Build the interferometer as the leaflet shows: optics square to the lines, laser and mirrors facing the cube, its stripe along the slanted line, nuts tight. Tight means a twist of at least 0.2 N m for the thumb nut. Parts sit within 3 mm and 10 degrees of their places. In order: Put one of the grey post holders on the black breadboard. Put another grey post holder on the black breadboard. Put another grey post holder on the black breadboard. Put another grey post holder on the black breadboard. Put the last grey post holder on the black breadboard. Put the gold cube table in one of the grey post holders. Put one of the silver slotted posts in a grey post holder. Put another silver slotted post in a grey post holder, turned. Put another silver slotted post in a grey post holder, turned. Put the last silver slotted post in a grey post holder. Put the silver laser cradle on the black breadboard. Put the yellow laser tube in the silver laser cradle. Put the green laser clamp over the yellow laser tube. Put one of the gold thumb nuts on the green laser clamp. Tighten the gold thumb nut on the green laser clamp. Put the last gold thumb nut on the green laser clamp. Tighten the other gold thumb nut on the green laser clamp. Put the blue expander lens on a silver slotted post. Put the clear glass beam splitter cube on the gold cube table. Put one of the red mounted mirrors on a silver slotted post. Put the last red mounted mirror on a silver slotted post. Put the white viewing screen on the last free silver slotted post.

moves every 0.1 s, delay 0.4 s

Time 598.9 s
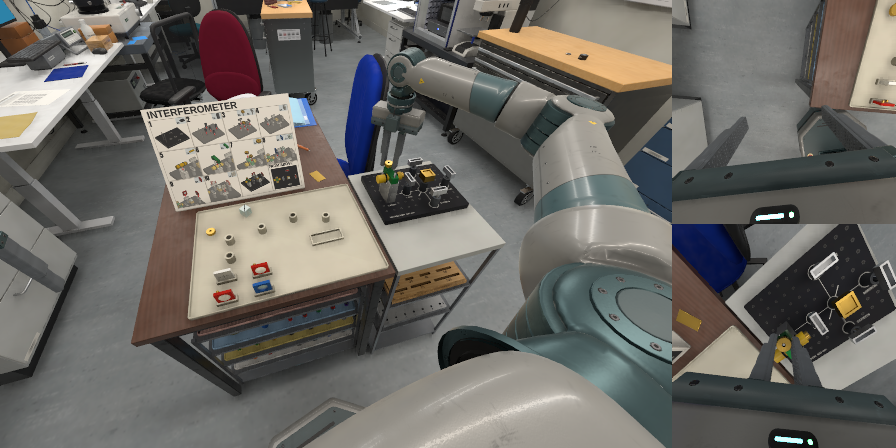C548 R540620416500600500585500447025e601559355 L364604296500600500587500550128e339557217

R500499498500548500500
R500499498500548500500
R500499498500549500500
R500499498500549501500
R500499498500549501500
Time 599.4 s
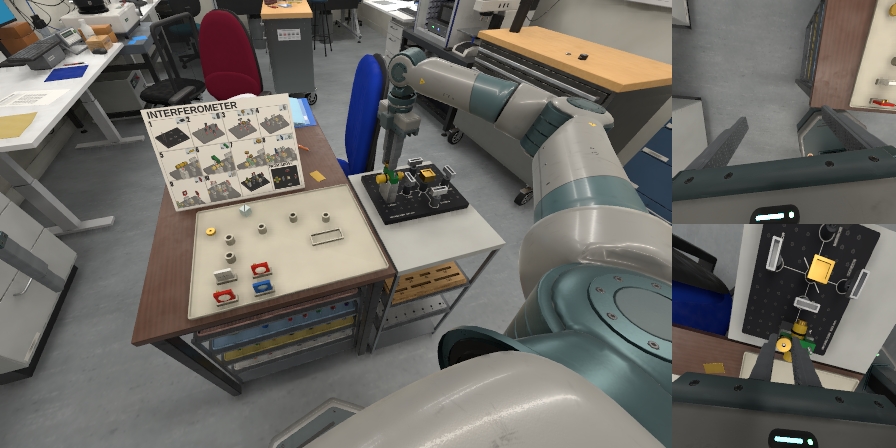C548 R540620416500600500534500406025e601559355 L364604296500600500587500550128e339557217

R500499498500549501500
R500499498499549500500
R500499498499549500500
R500499498499548500500
R499499498500548500500
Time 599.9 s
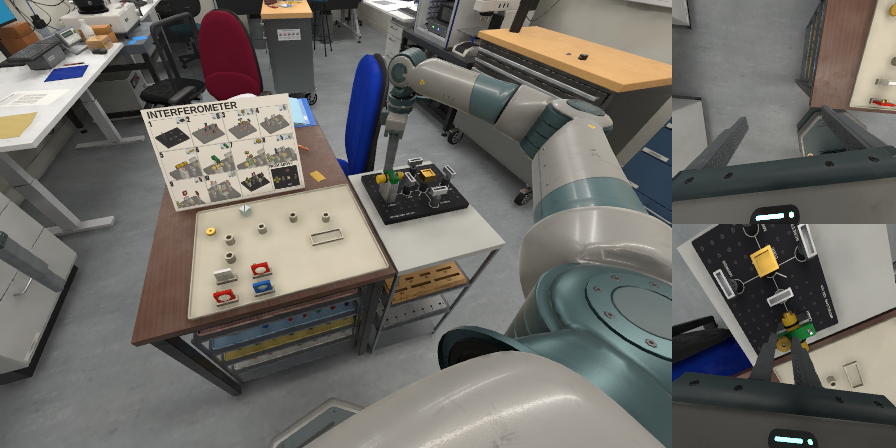C548 R540620416499600500463500407025e601560355 L364604296500600500587500550128e339557217

R499499498500548500500
R499499498500549500500
R499499498500549501500
R500499499500549501500
R500499499500549501500
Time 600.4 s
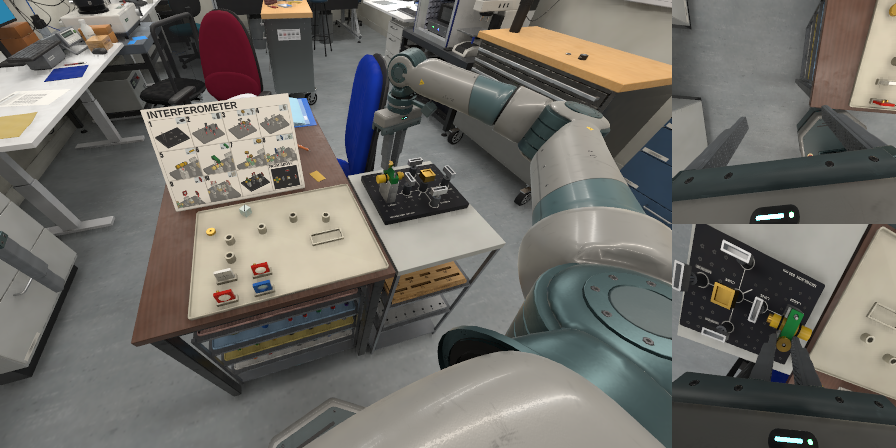C548 R540620415499600500411500455025e601561355 L364604296500600500587500550128e339557217

R500499499500549500500
R500499499500549500500
R500499499500548500500
R500499499499548500500
R500499499499549500500
